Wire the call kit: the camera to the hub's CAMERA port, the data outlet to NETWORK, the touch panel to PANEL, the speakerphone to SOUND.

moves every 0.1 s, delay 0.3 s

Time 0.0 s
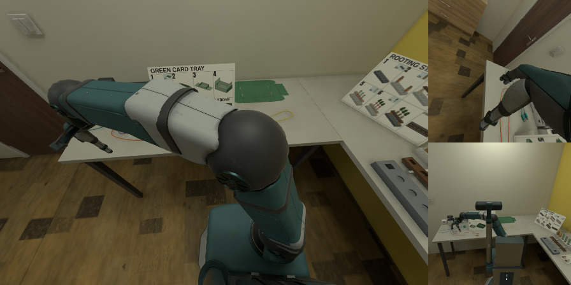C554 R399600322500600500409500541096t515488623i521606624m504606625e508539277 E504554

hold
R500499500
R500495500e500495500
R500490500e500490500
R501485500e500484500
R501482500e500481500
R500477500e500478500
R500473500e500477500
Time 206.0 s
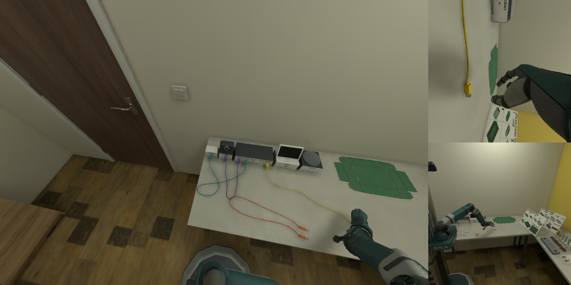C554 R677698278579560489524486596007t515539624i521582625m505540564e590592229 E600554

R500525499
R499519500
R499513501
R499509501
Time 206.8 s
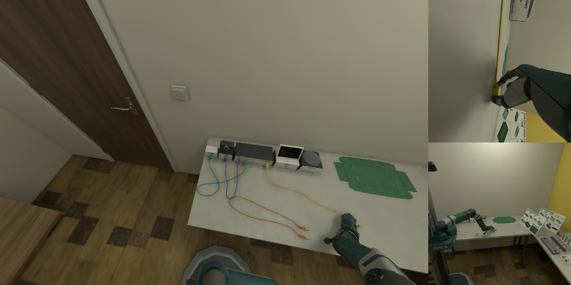C554 R678716276579560488525486596007t515539624i521582625m505540564e593610230 E600554

Ri503495501
Rt503515494i502491500
Rt502507497i500490499
Rt502509495i500490499
Rt503510493i500490498
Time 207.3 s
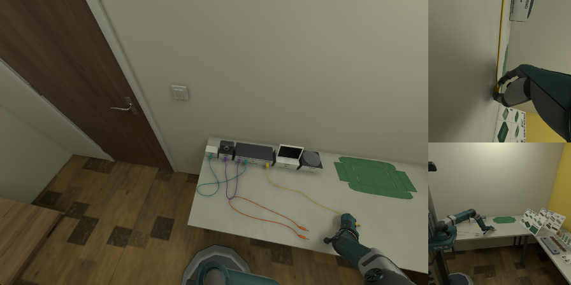C554 R678716277579560488525486596000t517551620i522578626m505540564e593610230 E600554

Rt504512492i500490498
Rt504514490
Rt504515490
Rt504513492
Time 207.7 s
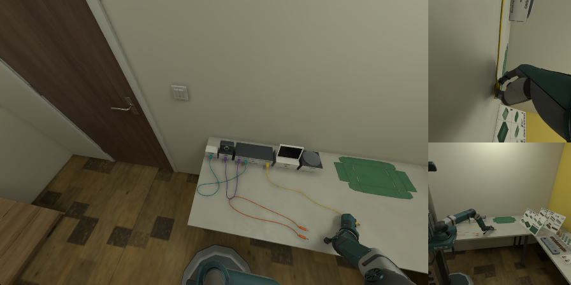C554 R678716277579560488525486596000t518555618i524576626m505540564e593610230 E600554

hold
hold
R500496500
R499491501499499500500
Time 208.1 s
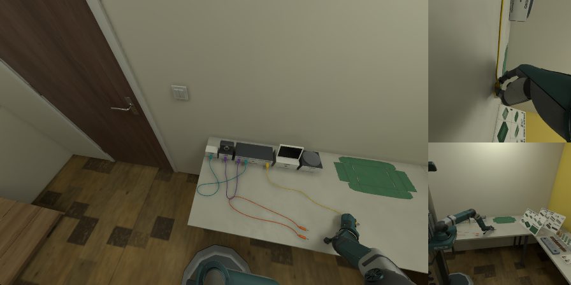C554 R678716277579560488525486596000t519557616i525577626m505540564e593610230 E600554

R492486507494496499500
R483486515489491498500
R473490523483486496500
R466495529478482494500
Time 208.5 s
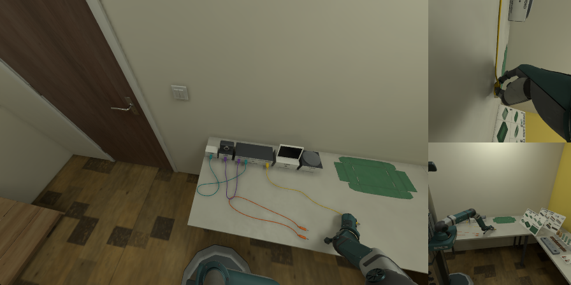C554 R677714277579560488525486596000t519558616i525578626m505540564e592608230 E600554

R463497532476479493500
R462498532477478493500
R462498532478478493500
R462497533478477492500
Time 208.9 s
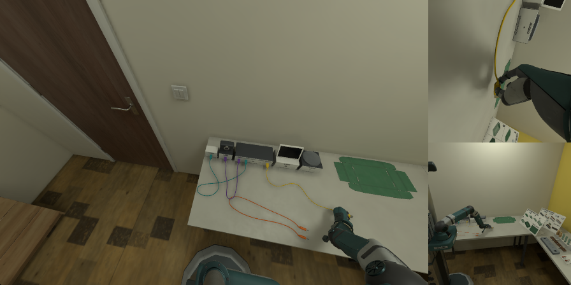C554 R668710285585552490507507600000t519558616i525578626m505540564e588601235 E600554

R463496533479476491500
R464496533479476491500
R464496533480476491500
R464496533481475491500
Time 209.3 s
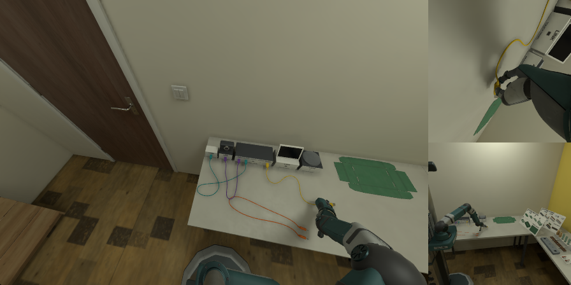C554 R652709299591541503479539589000t519558616i525578626m505540564e580596243 E600554

R465495533482475491500
R466494534482475491500
R467495534482474491500
R467495535483473490500
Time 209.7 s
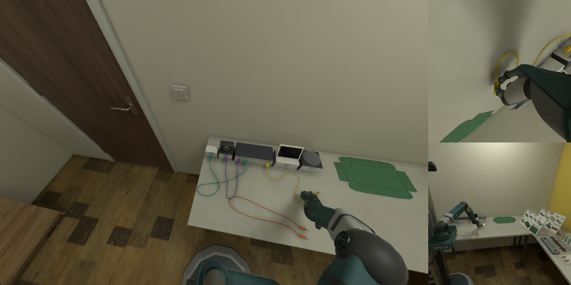C554 R638707313591533525459566563000t519558616i525578626m505540564e573593249 E600554

R467495536484473490500
R468495536485474491500
R470497535486475492500
R474500533488478493500
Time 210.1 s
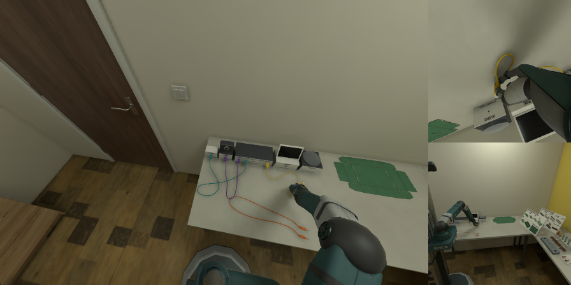C554 R624705328582530549453584527000t519558616i525578626m505540564e565591254 E600554

R483503526493485495500
R492506518497493498500
R498505509
R499502503
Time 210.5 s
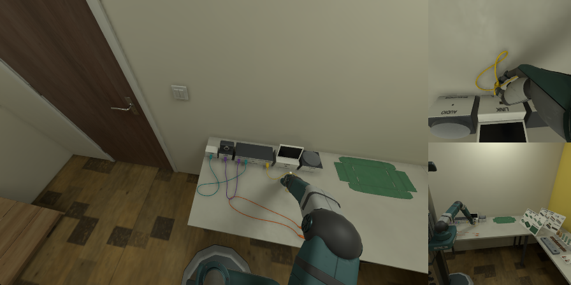C554 R611704343564533569460591494000t519558616i525578626m505540564e559594258 E600554

hold
hold
R501499502497498500500
R502499505494497501500
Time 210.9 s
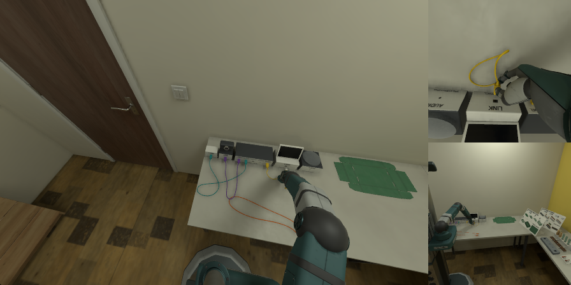C554 R609706347560534572462592488000t519558616i525578626m505540564e558598260 E600554

R503498508492496501500
R504498509492495501500
R503499508494496501500
R502499506
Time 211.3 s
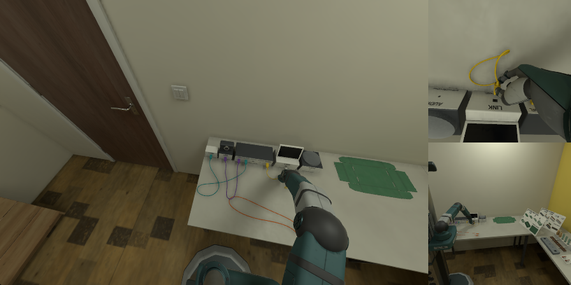C554 R609706348559537572462591484000t519558616i525578626m505540564e558599260 E600554

R500500505
R500500505
R500500505
R499500504
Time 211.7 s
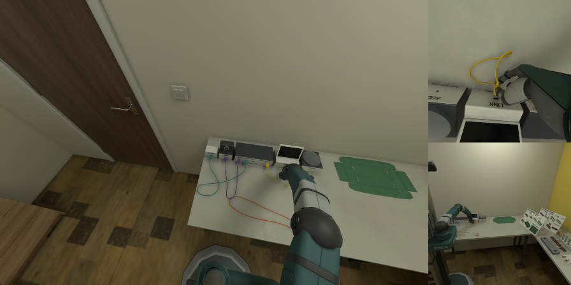C554 R610706352555544571462589475000t519558616i525578626m505540564e558603261 E600554

R499499504
R499499504
hold
hold
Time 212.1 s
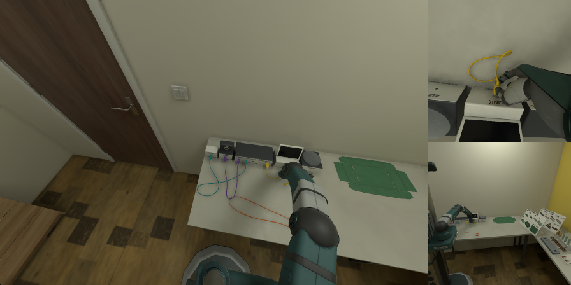C554 R610706354555544571462589475000t520558616i525578625m505540564e558605262 E600554

hold
R499500502
R499500503500499500500
R499500505
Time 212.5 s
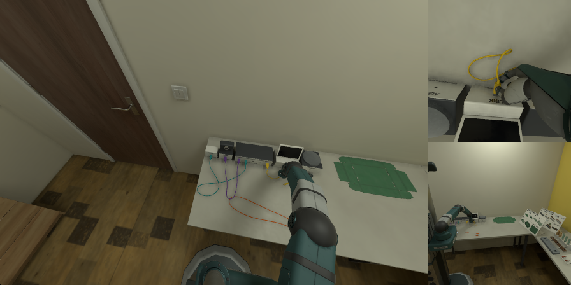C554 R610705354555544571462589475000t521560615i525579626m505540564e558605262 E600554

R500500505
hold
hold
hold
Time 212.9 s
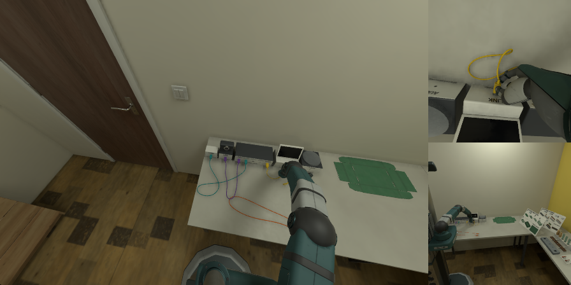C554 R610705355554544572462589474000t521560615i525579626m505540564e558606262 E600554

Rt494482509i500502500
Ri500504500
Rt493481508
Rt496485504
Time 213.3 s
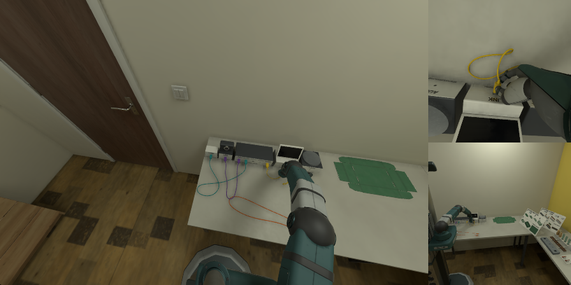C554 R610705355554544572462589474000t521560615i526580626m505540564e558607262 E600554

Rt498488503i500499500
Ri500498500
Rt500493501
Rt500496500
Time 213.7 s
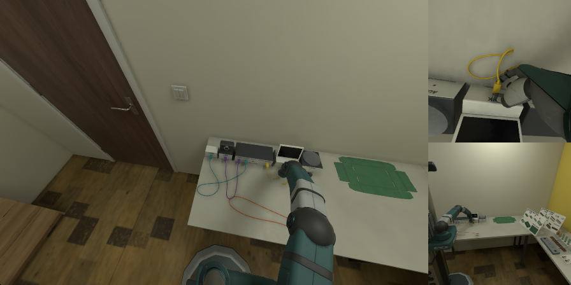C554 R609706355554544572462589474003t516544622i526583626m505540564e557607262 E600554

Rt500497500
Rt500502499
hold
Rt499502499
R500500500501500500500t498501499
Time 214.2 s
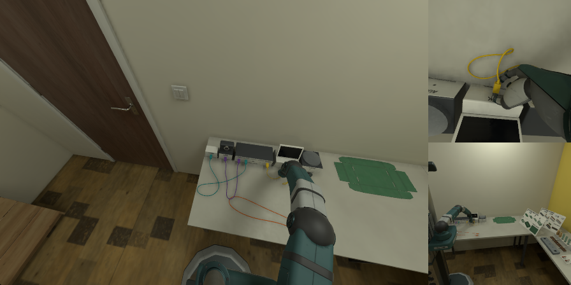C554 R610705356554544572462589474003t518543621i526582626m505540564e557607262 E600554

R500501497503502500500
R499501493506504499500t501500500
R499501489508505499500t502499500i499500500
R498501488509506499500i497500500
R498502489509506500500i497500500
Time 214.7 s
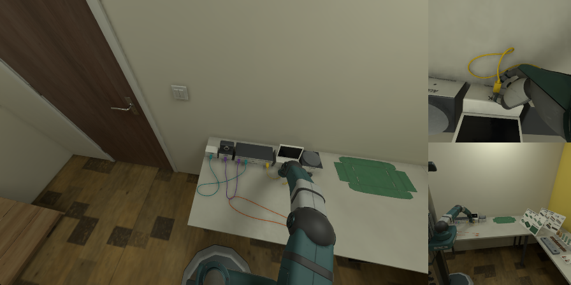C554 R610705355555542572462589476001t516545620i526582626m505540564e557606262 E600554

R498502490507505500500i497500500
R499501494504502500500
hold
hold
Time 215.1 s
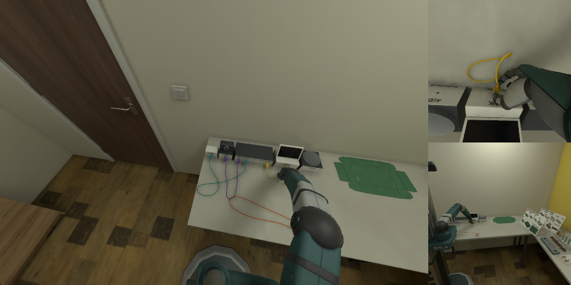C554 R609706351561533572462592490001t518544620i523582626m505540564e557601261 E600554

R500500500500500500500t502512496i500493500
Rt501511497i501495501
Rt501510497i502490499
Rt500506498i501490498
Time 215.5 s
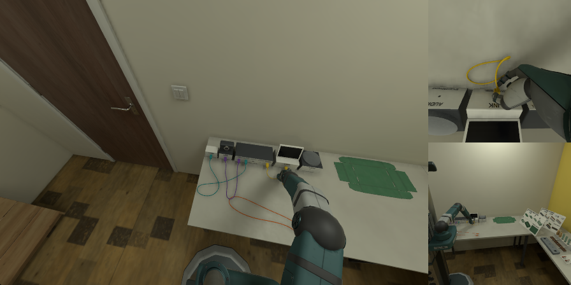C554 R609706350563531572462592494001t518544620i521581626m505540564e558600261 E600554

Rt500505498i500490498
Rt499508497i499490498
Rt500510495i499490498
Rt500511494
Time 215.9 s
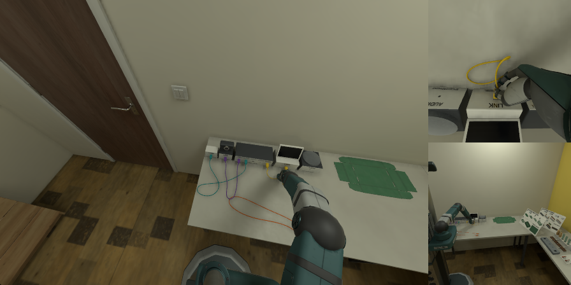C554 R609706350563531572462592494000t519555617i523572625m505540564e558600261 E600554

Rt500511494
hold
hold
R501501502
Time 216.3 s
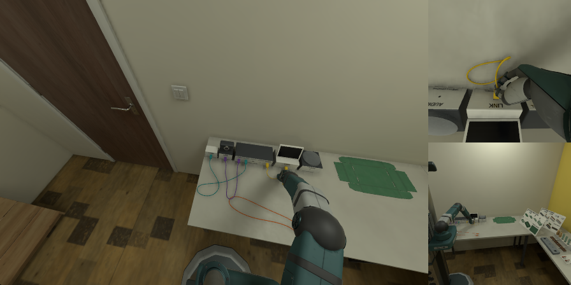C554 R609706350563531572462592494000t519557617i523572625m505540564e558599261 E600554

R502501504
R502501506
R502500508t500500499
R502499510t500498500
R502499512t499497500
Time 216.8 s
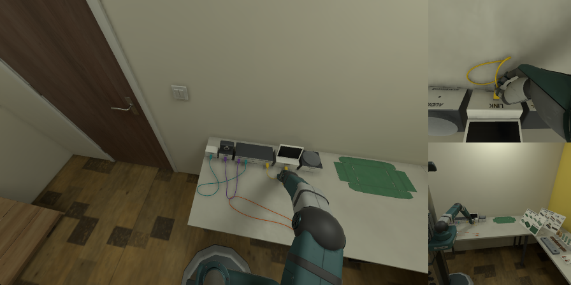C554 R609706350563531572462592494000t519558617i523573625m505540564e558600261 E600554

R502499512t498498500
R502499511501499499500t497500500
R502499511t496501500
hold
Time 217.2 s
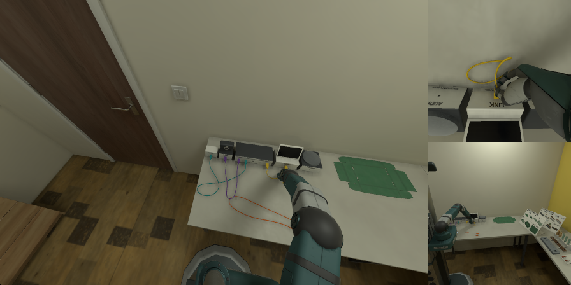C554 R610706352562531572461592493000t520556617i524572625m505540564e558602261 E600554

hold
R502499507
R501499504
R501499504
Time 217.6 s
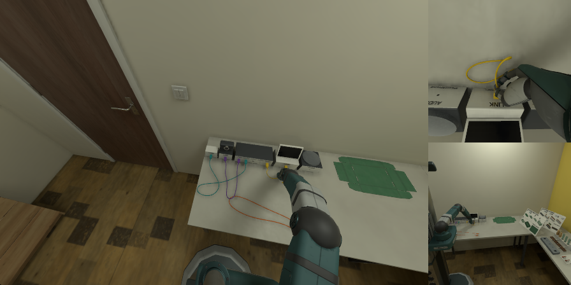C554 R610707353562532572461592493000t520556616i524571625m505540564e558603262 E600554

R501499504
hold
hold
Rt496483507i500508500
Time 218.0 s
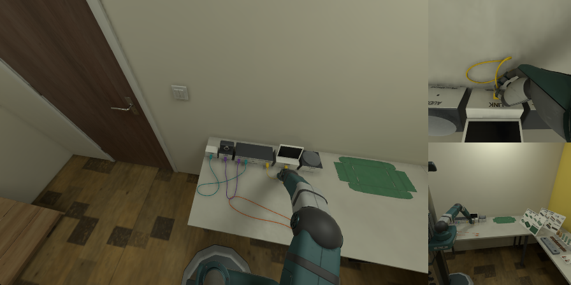C554 R610707352562531572462592493000t519555617i524571625m505540564e558602261 E600554

Rt496481507
Rt496481507i500508500
Rt499492503i500509500
Rt500501500i499506500
Ri499502501
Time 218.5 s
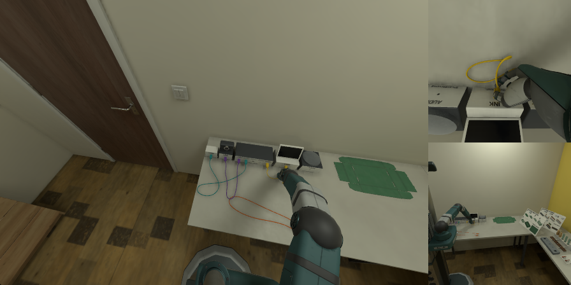C554 R610706352562531572462592494000t516544622i524577625m505540564e558602261 E600554

Rt500503500i498498501
hold
hold
hold
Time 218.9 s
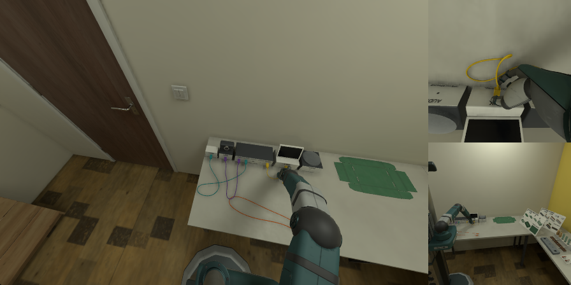C554 R610706352562530572462592494008t515539624i523584625m505540564e558602261 E600554

hold
R496500495
R491500489
R487498484
R486494483500499500500
